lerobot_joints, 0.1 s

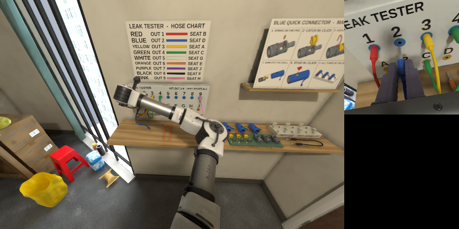R joints 32 96 -72 103 -138 89 71, 884 138 1078, 86 -9 -50, -10 -99 0, 12. Torso joints 555. Base. Camera 259 -5 1367, 84 -5 -54, -6 -100 0
{"j1.pos": 32.1, "j2.pos": 95.8, "j3.pos": -71.7, "j4.pos": 103.2, "j5.pos": -138.3, "j6.pos": 89.4, "j7.pos": 70.6, "grip.pos": 11, "t1.pos": 555.0, "forward.pos": 0.0, "left.pos": 0.0, "turn_left.pos": 0.0}

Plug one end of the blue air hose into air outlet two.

{"j1.pos": 31.8, "j2.pos": 95.3, "j3.pos": -72.5, "j4.pos": 102.1, "j5.pos": -139.1, "j6.pos": 88.2, "j7.pos": 70.3, "grip.pos": 0, "t1.pos": 555.1, "forward.pos": 0.1, "left.pos": 0.0, "turn_left.pos": 0.0}
